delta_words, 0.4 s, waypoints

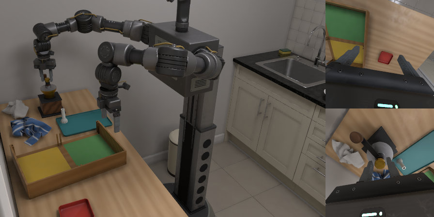R -638 798 1721, 0 100 0, 100 0 3, 38. L -178 683 1095, 0 100 0, 53 0 -85, 110. Base. Camera 1010, 2 49 87, 100 -5 0

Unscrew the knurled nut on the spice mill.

R right 0 cw 58 L right 0 B500500500
